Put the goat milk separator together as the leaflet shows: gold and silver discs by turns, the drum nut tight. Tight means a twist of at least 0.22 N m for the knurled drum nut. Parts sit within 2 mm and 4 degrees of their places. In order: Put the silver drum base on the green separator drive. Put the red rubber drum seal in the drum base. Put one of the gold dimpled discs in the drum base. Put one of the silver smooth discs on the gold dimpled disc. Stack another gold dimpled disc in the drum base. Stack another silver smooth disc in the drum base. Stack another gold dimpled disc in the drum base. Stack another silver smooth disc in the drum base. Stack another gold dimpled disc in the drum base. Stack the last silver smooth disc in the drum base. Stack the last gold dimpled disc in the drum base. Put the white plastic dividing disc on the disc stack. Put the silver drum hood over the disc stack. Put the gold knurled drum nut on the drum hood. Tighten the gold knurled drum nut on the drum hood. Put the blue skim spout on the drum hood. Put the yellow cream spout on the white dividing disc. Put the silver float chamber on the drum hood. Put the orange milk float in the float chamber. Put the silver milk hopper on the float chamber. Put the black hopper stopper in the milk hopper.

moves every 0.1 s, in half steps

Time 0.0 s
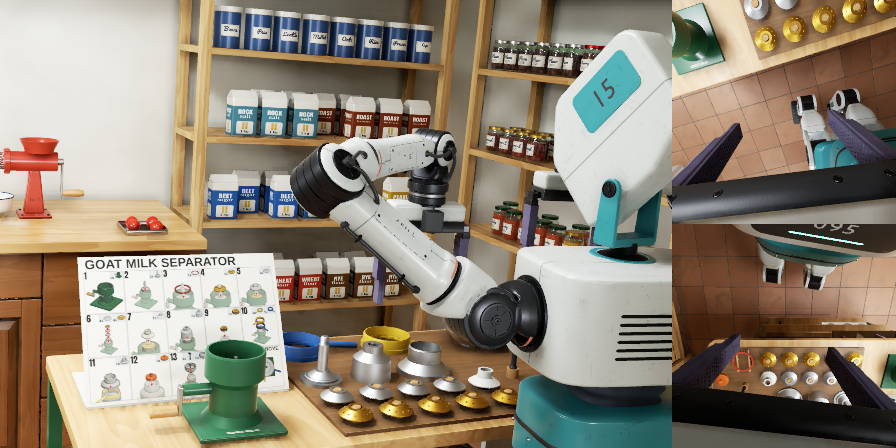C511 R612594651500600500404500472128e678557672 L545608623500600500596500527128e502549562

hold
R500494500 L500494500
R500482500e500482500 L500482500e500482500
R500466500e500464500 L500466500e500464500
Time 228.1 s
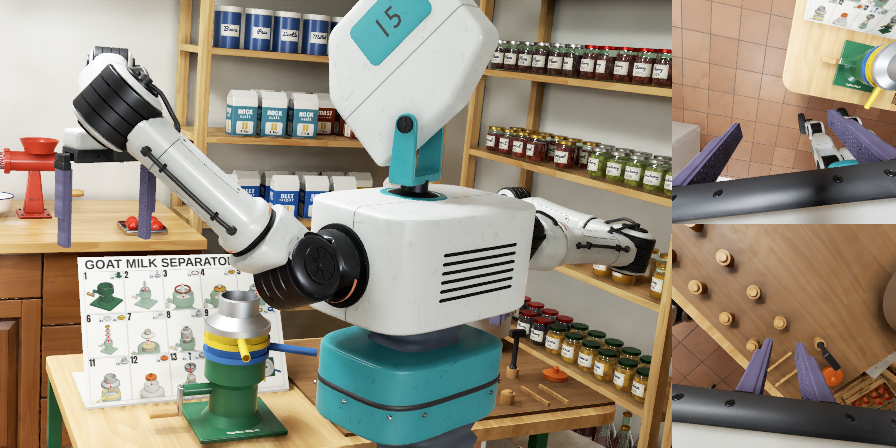C511 R605644724499600499541501591034e647585662 L417585594500600500573500569128e437526522

R597526551502496499500
R597528551502496499500e500502500
R591534548503496498500e497504505
R584542545503496498500e493498511
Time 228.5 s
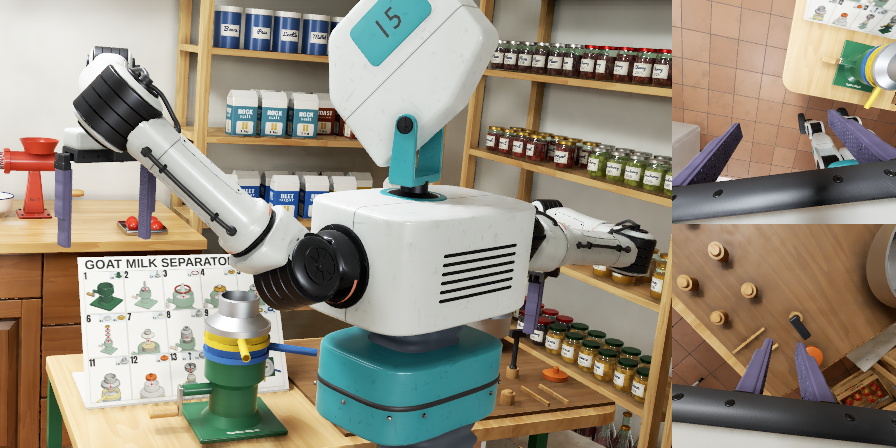C511 R626652734499600499538501592034e647586662 L417585594500600500573500569128e437526522

R579554542502496499500e487490523
R574566538502496499500e484486525
R564564536e477486536
R554554533502498499500e469478542
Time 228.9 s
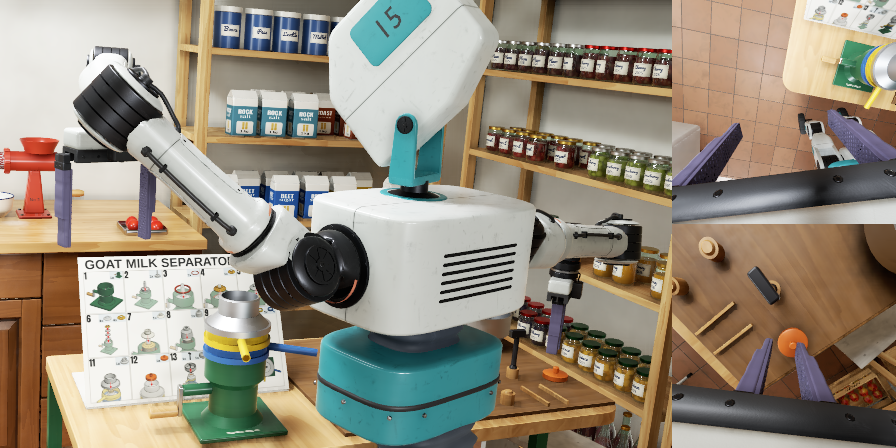C511 R642665742499600499536501593034e643583668 L418585594500600500573500569128e437526522

R533540525503498498500e475478535
R514528514
R503514508
hold
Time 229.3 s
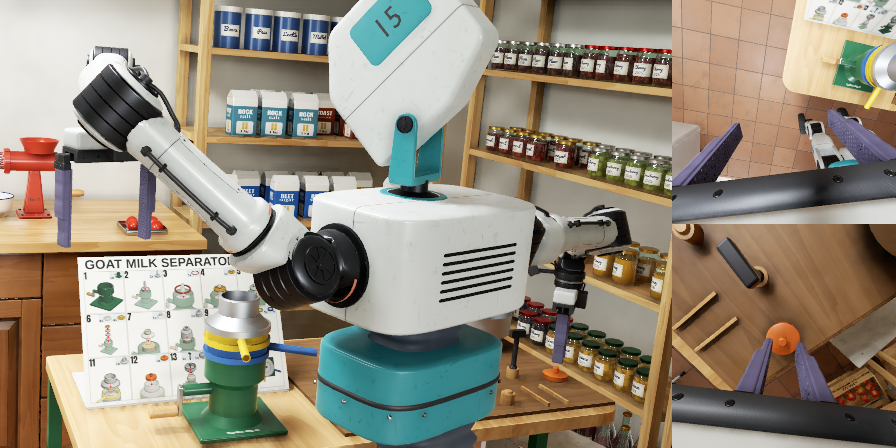C511 R645670744501600500535500594034e639580673 L417585594500600500573500569128e437526522

hold
R498500501
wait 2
R498514497
R496526495
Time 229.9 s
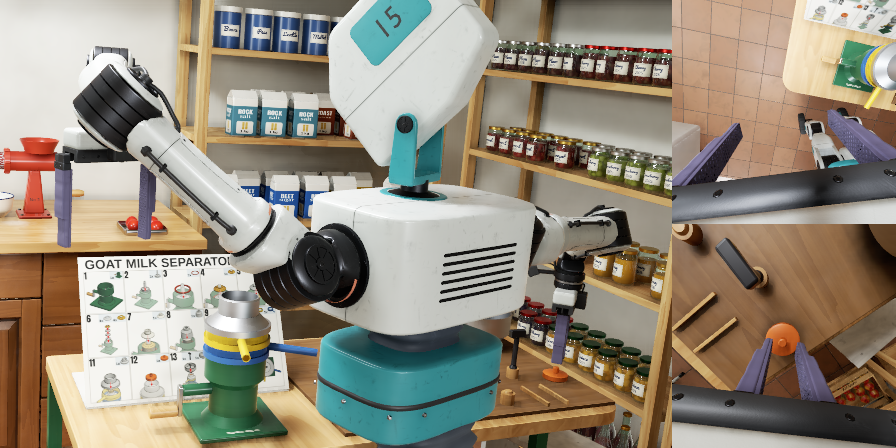C511 R645671744501600500536500593034e639580673 L417585594500600500573500569128e437526522

R496530498
R498526501
R501516502
hold
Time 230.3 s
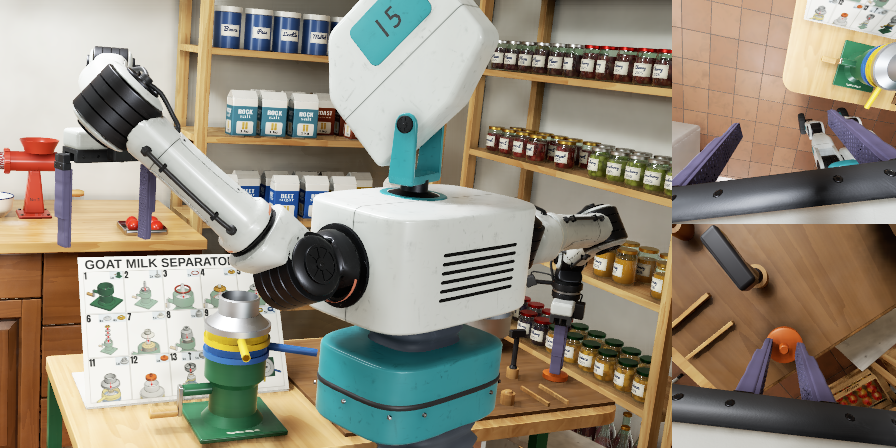C511 R645677744501600500535500593034e636579676 L417585594500600500573500569128e437526522

hold
R500500500500500500466
hold
hold
hold
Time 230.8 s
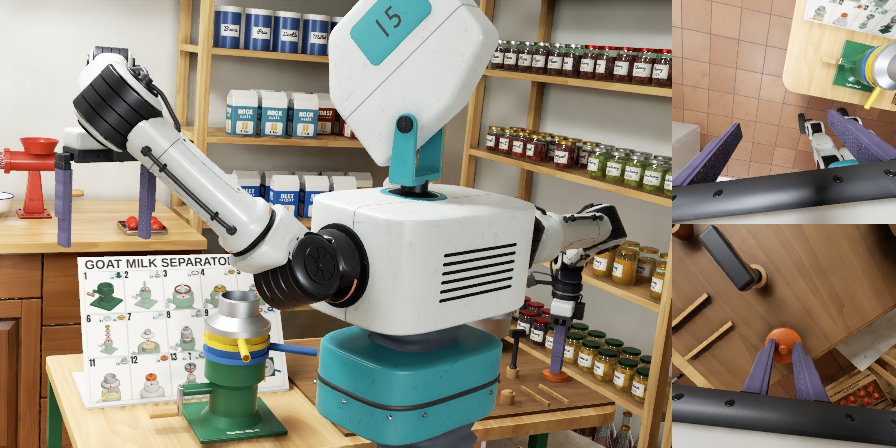C511 R645677744501600500535500594015e636579676 L417585594500600500573500569128e437526522

hold
hold
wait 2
R499486498 L500498500
R496470495
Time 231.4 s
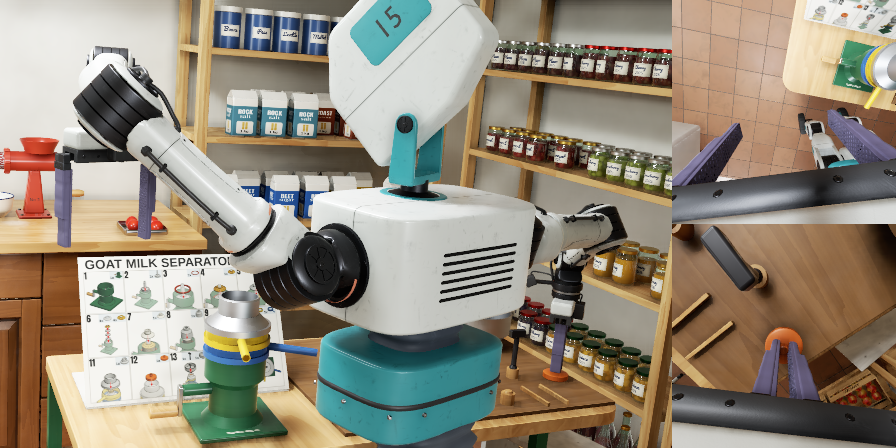C511 R645676744501600500535500594013e637579675 L417585594500600500573500569128e437526522

R485450491498500501500e526500472
R473430485498500501500e530500466
R464416480
R454410478
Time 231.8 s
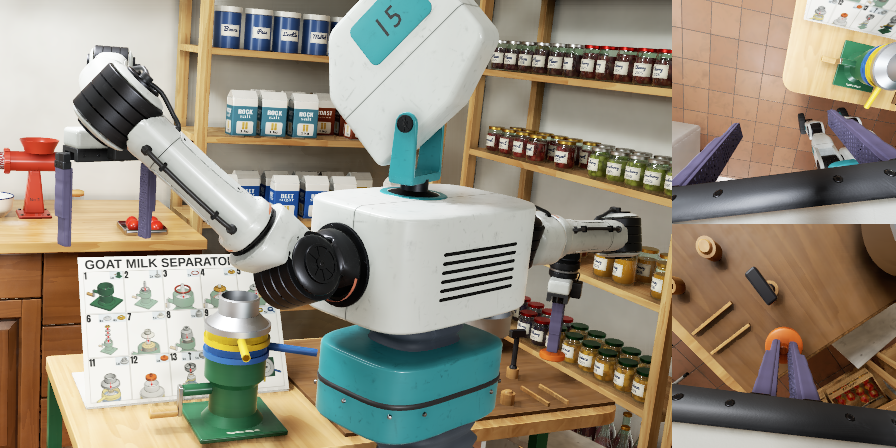C511 R639661741500600500535500594013e644580667 L417585594500600500573500569128e437525522

R448410473
R441416468
R429434465
R416450462
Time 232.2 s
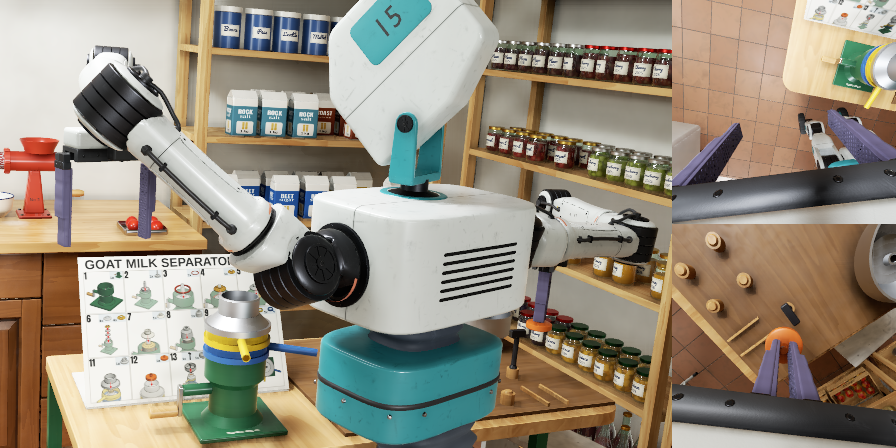C511 R627643734500600501536499593013e647580662 L418585594500600500573500569128e437525522

R408466458e500502500
R406478455e497504505
R404484453e497502505 L500500500
R403486452e493500511
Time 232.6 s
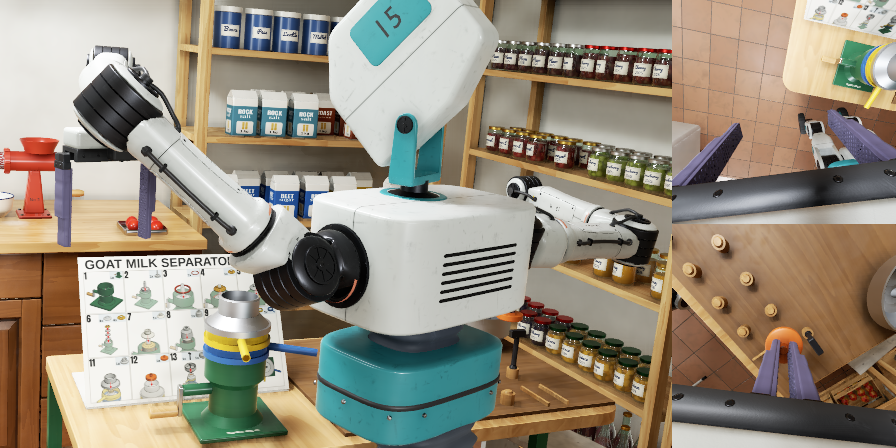C511 R607637725501600501536499593013e647581662 L417585594500600500573500568128e437526522

R406484452
R409482452
R407482454
R407482456
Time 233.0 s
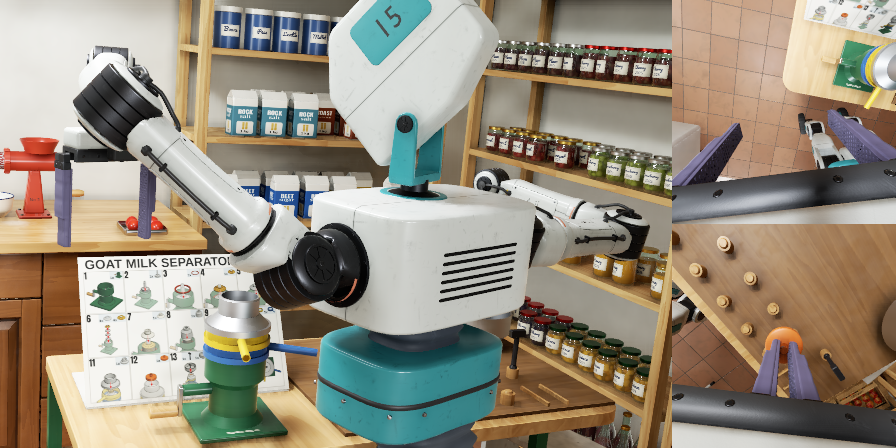C511 R587633715501600500536500593013e644579667 L417585594500600500573500569128e437525522

R404482456
R404482453
R404482453
R406480452
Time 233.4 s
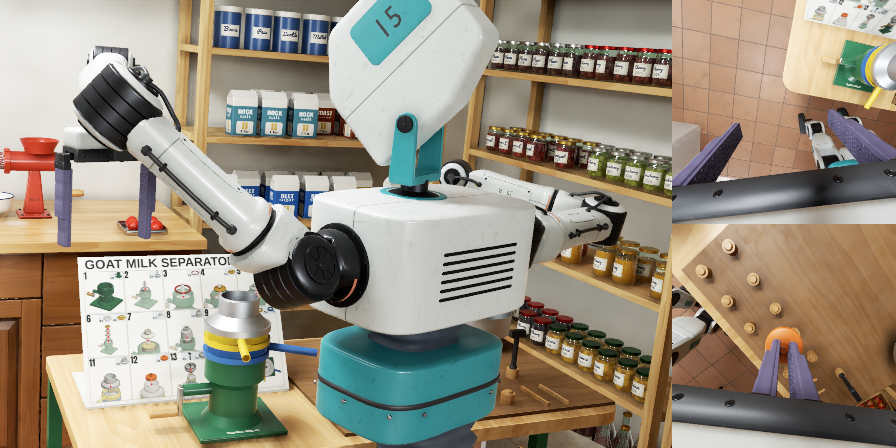C511 R566629704501600500536500593013e635575677 L417585594500600500573500569128e437525522

R405480450
R406480452e432466546
R406480452500500500500
R406478455
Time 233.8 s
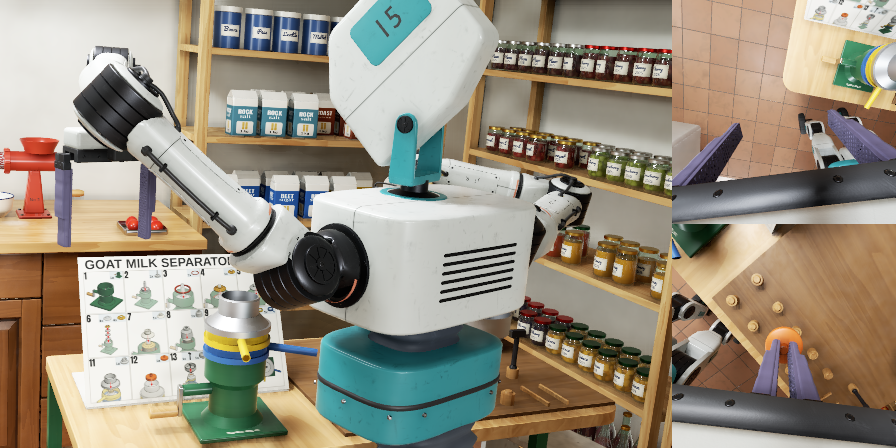C511 R545625694501600500536499593013e619568688 L417585594500600500573500569128e437526522

R404482456
R404486456
R406484452e407466520
R406482452
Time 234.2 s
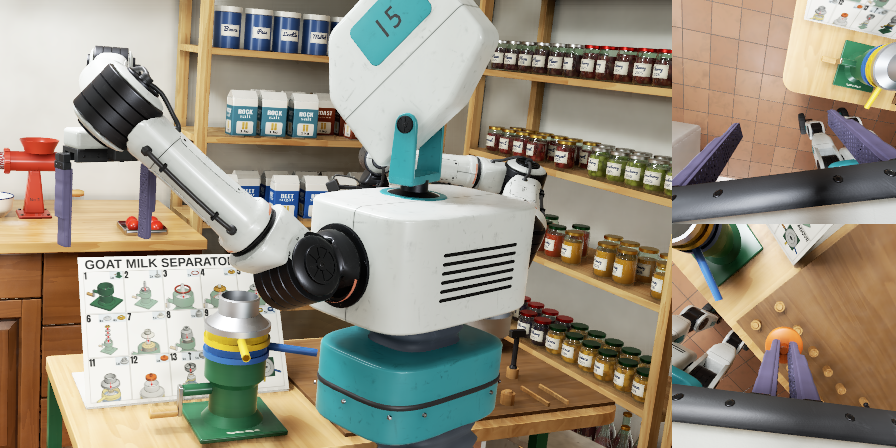C511 R524621683501600500536500593013e597561695 L417585594500600500573500569128e437526522

R405482450
R403484449
R404484453
R405482458
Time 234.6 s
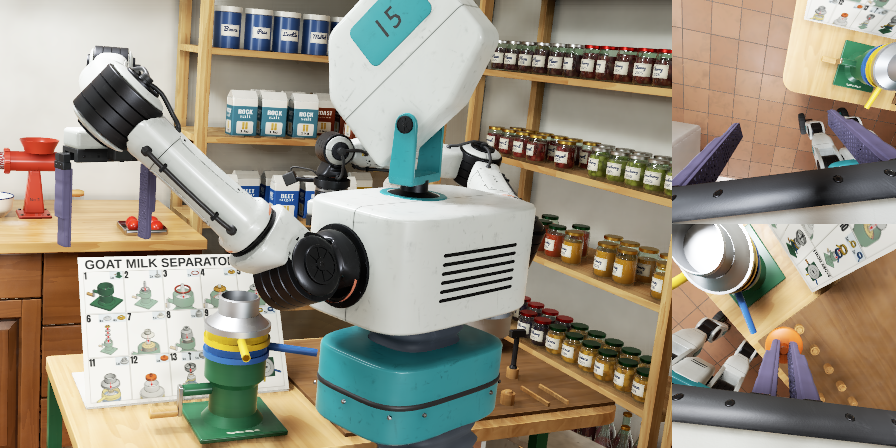C511 R503617672502600500536500593013e574555695 L417585594500600500573500569128e437526522

R405482458
R406482455e406478468
R406486455
R408488455
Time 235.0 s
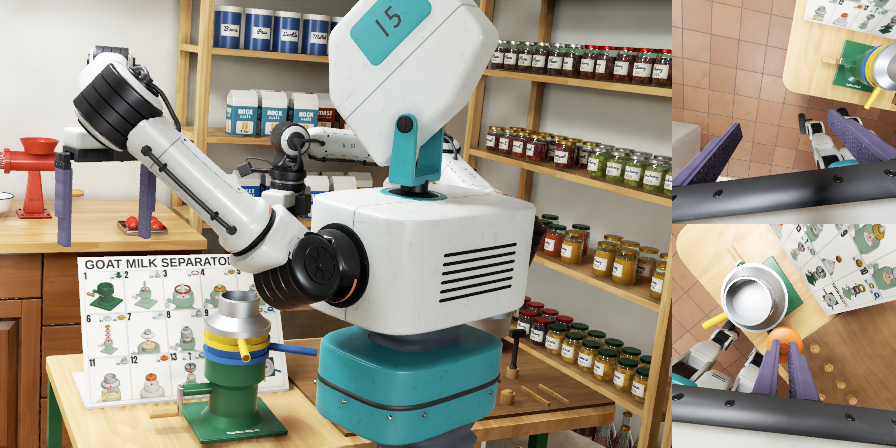C511 R482613662501600500536500593013e552551687 L417585594500600500573500569128e437525522

R417494459
R430498466
R453502479
R474504490
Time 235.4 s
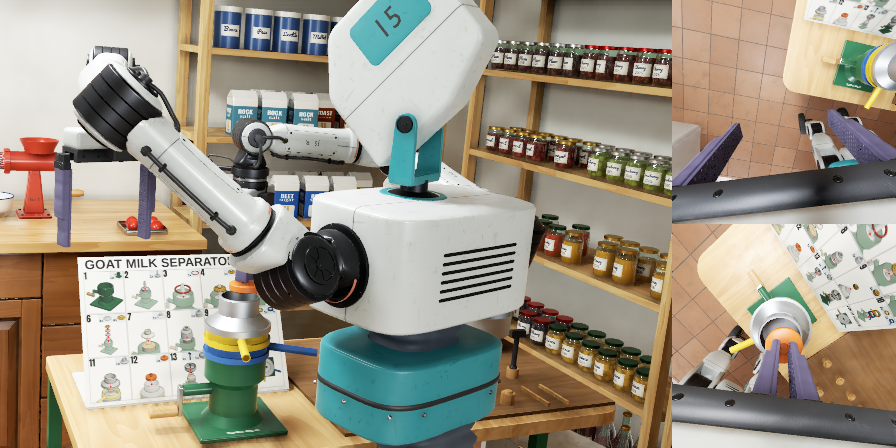C511 R467613654501600500535500593013e537551679 L417585594500600500573500569128e437526522

hold
hold
hold
R500500500
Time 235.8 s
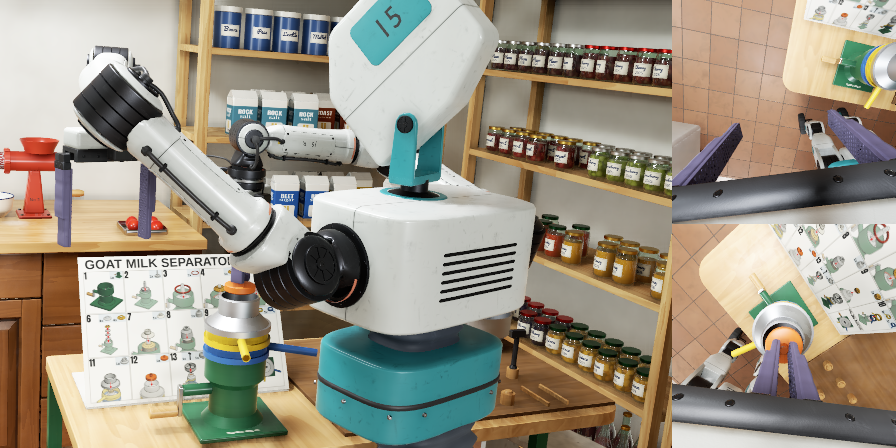C511 R466613654500600500536500593013e537552678 L417585594500600500573500569128e437526522

R500502500
R500510500
R502520499
R502534499
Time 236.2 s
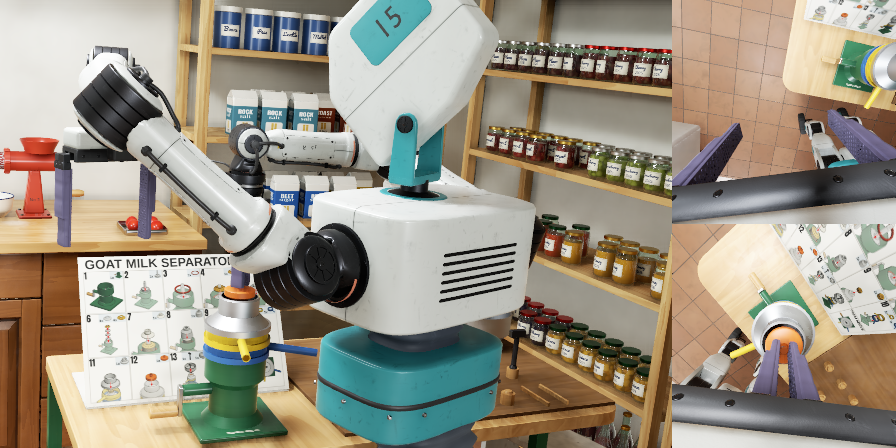C511 R466616654501600500535500594013e537553679 L417585594500600500573500569128e437526522

R499542498
R500534500
R500520500
R500510500
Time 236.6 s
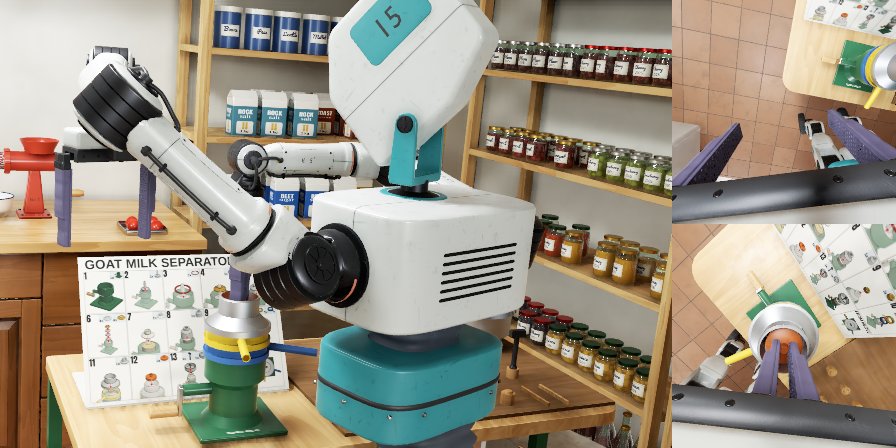C511 R466623654501600500535500594013e536556680 L417585594500600500573500569128e437526522

hold
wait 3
R500500500500500500515
R500500500500500500513
hold
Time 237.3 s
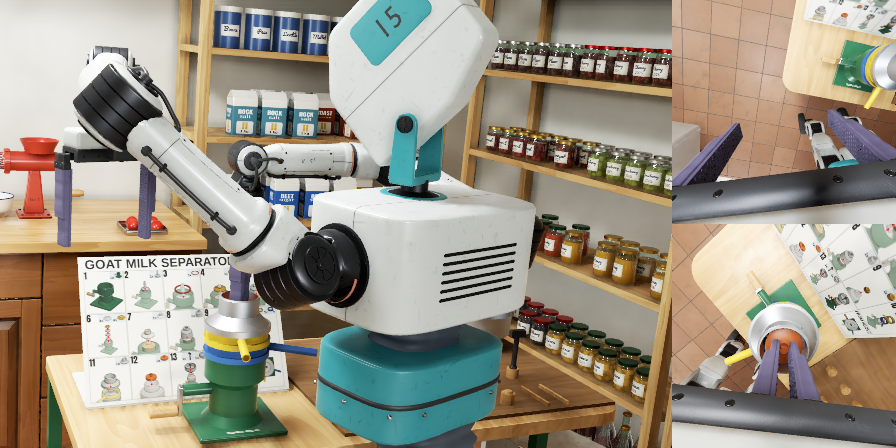C511 R466623654501600500535500594023e536556680 L417585594500600500573500569128e437526522

hold
hold
hold
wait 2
R500488500
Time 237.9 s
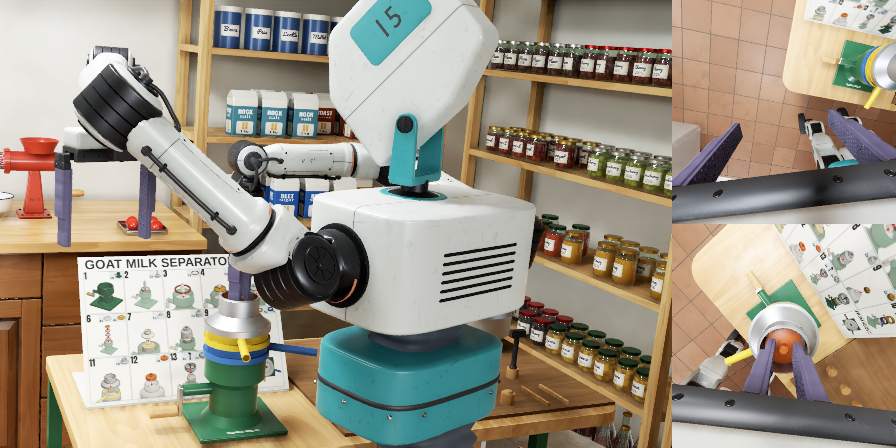C511 R466623654501600500535500594026e536556680 L417585594500600500573500569128e437526522

R501474502
R506464508
R515464519501502502505
R531482539502506503500
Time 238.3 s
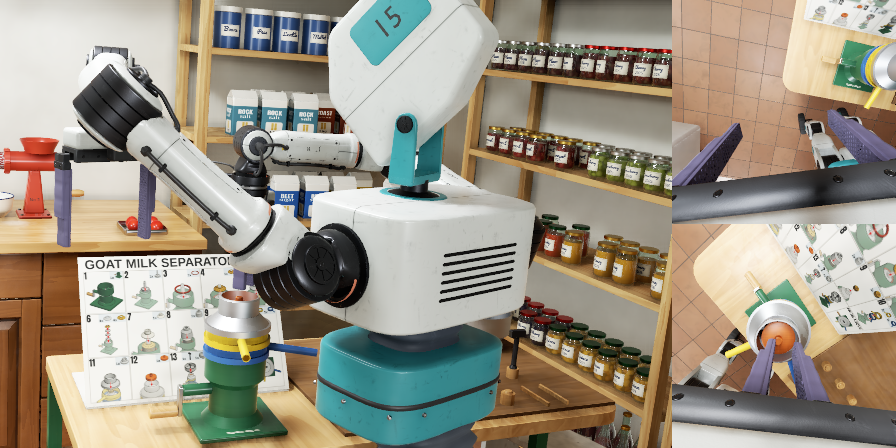C511 R468616657500600501537499593026e539553680 L417585594500600500573500569128e437526522

R547502557504510505500
R559514571505512506497
R565518576507512505500
R568520576507512505500e586506534
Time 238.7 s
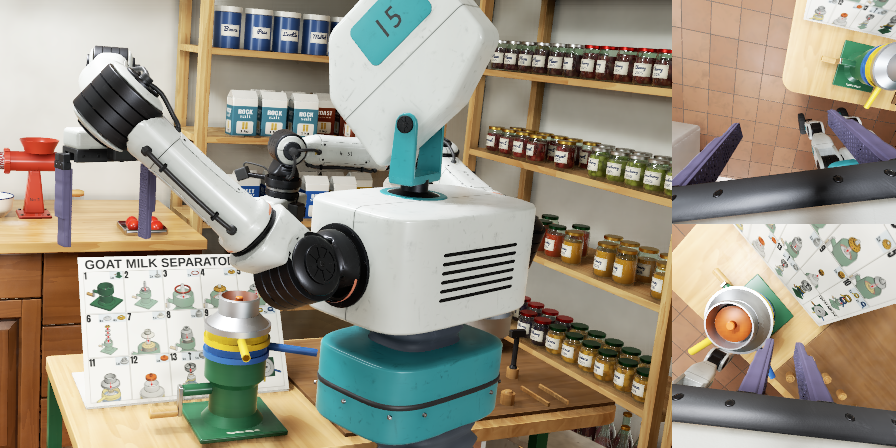C511 R482619673495600505545498589028e555554689 L417585594500600500573500569128e437526522

R568522576507512505500e589506529
R567524575505512506500
R570524575507514505500
R569524578507514505500
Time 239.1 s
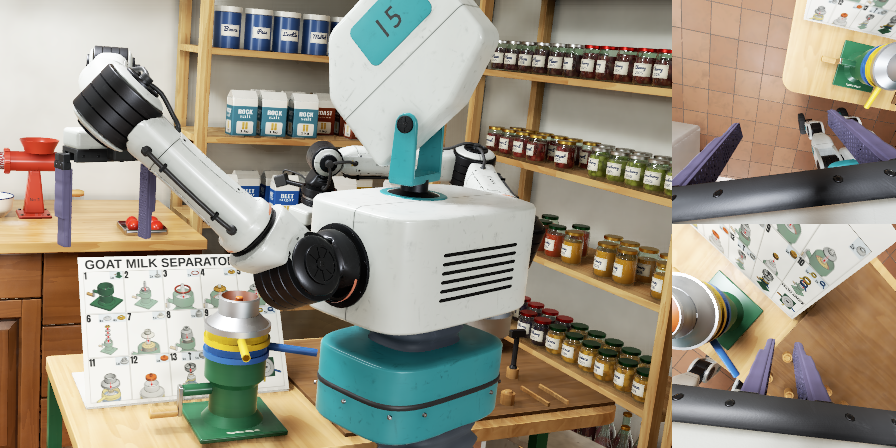C511 R497624690491599511554496584028e574557695 L417585594500600500573500569128e437526522

R569524581507512505500
R569524581507512505500
R572522581507512505500
R570520579507514505500
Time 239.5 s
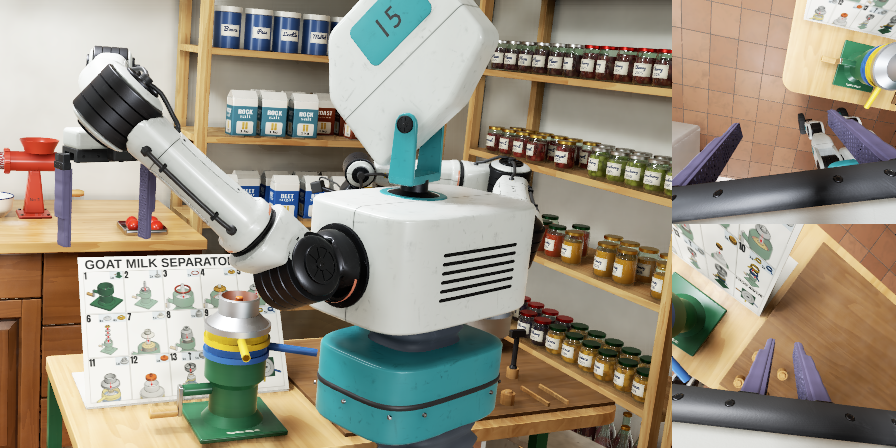C511 R512629708488598516562495579028e593563696 L417585594500600500573500569128e437526522

R568520579507514505500e571514487
R568522579508512507500
R569522581508512507500
R572524581507512505500
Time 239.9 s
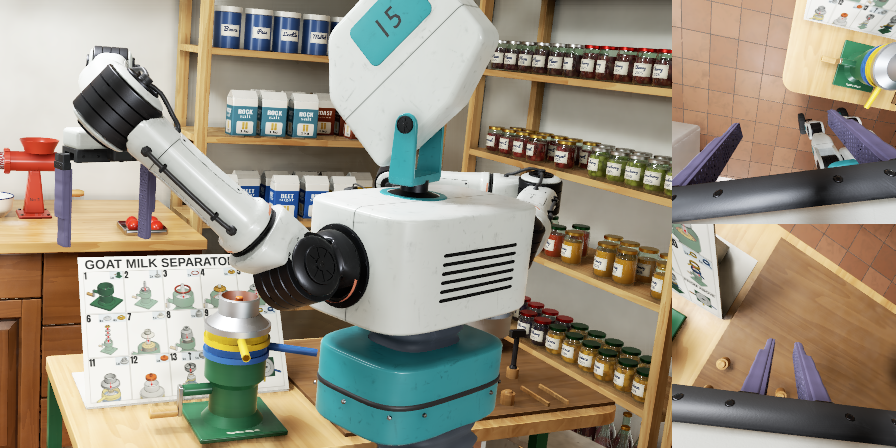C511 R527634725485596522569495572028e609567693 L417585594500600500573500569128e437526522

R572524581507514505500
R572522578506514508500
R571518577508512507500
R569518578508512507500
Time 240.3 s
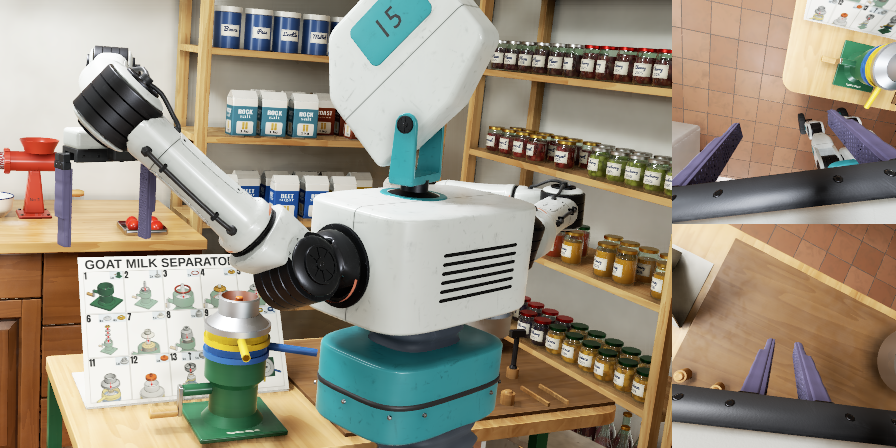C511 R543639743482594528576495565028e620572688 L418585594500600500573500569128e437526522

R569520581508514507500
R570522579507514505500
R571522577507512505500
R571522577508512507500
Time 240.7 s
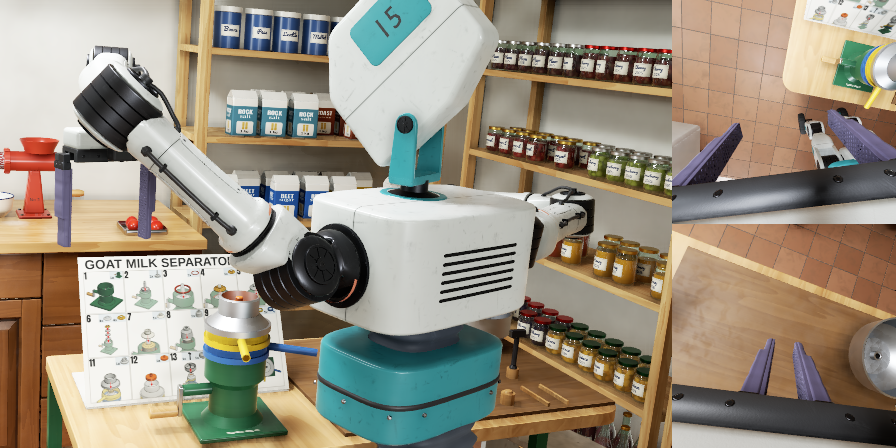C511 R558644760481592534582496557028e625575685 L417585594500600500573500569128e437526522

R572524578508514507500
R572524581508514507500e494498502
R569522581508512507500
R568518579508512507500
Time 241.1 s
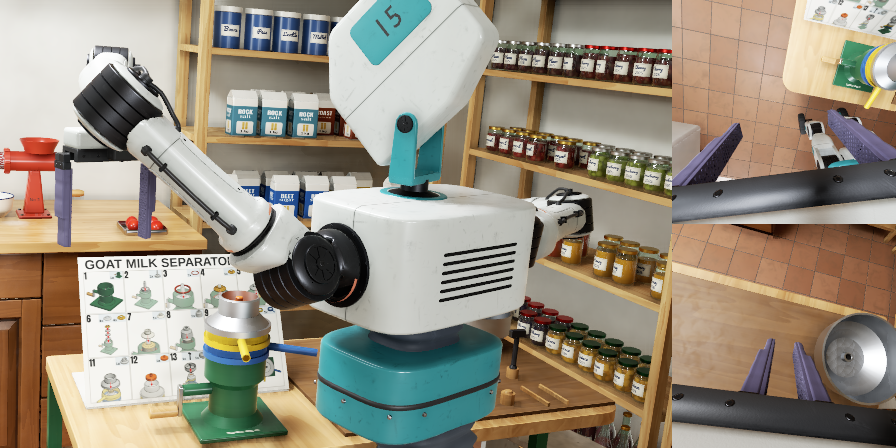C511 R574649778479589540587498549028e624575686 L417585594500600500573500569128e437525522

R566522573507514505500
R555518563507512505500
R543514551505508503500
R528514532504506502500
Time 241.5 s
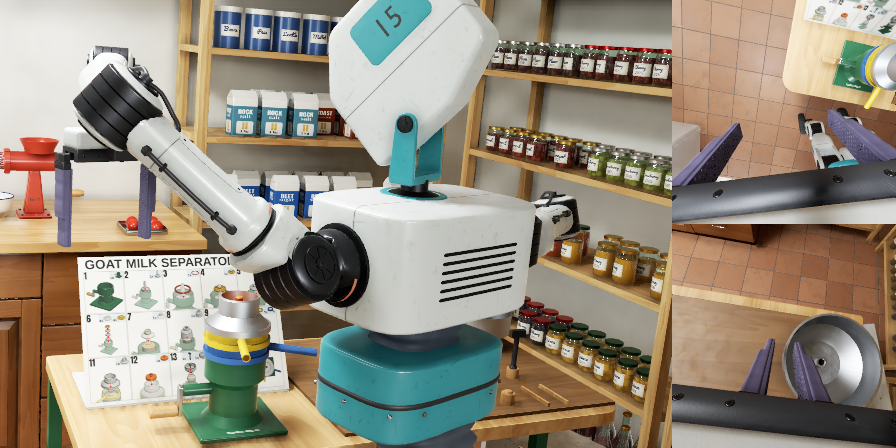C511 R585653790480587544591500542028e618577689 L417585594500600500573500569128e437526522

R511518514
R502512506
hold
hold
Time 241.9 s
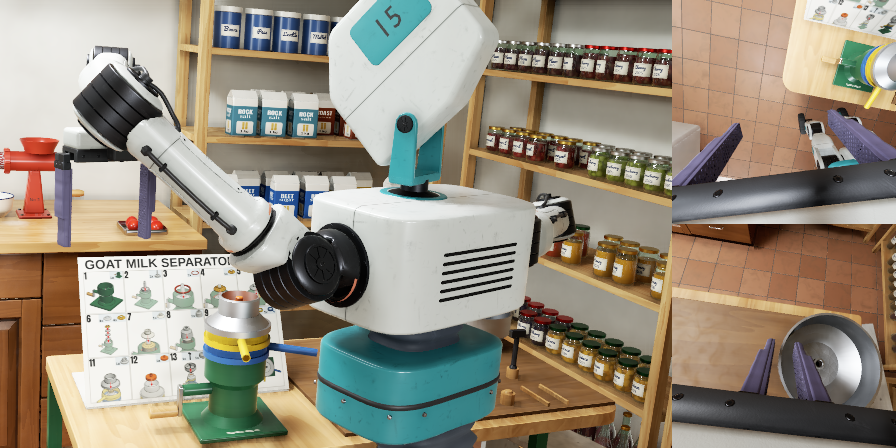C511 R586655792480587545591500541028e616579690 L417585594500600500573500569128e437526522

hold
R499510498
R498522497
R498536497
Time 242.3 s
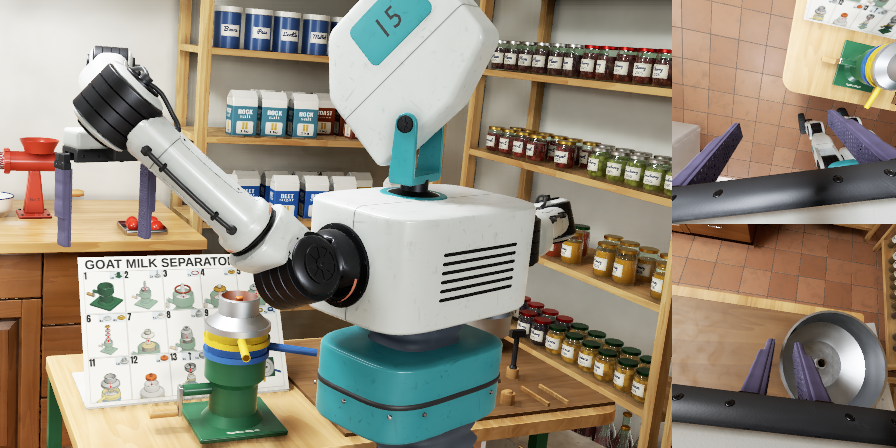C511 R586658791480587545591500541028e616579690 L417585594500600500573500569128e437525522

R498544497
R499540498
R499528498
R500514500
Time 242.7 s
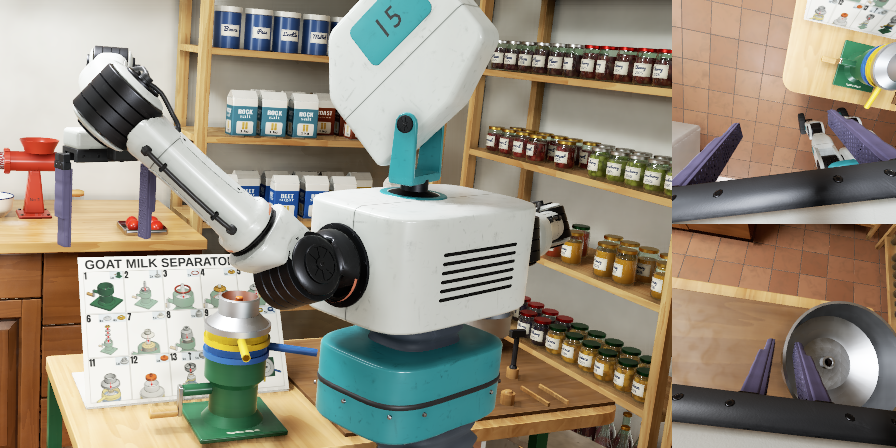C511 R586665791480587545591500541028e614582691 L417585594500600500573500569128e437525522

hold
hold
R500500500500500500472
hold
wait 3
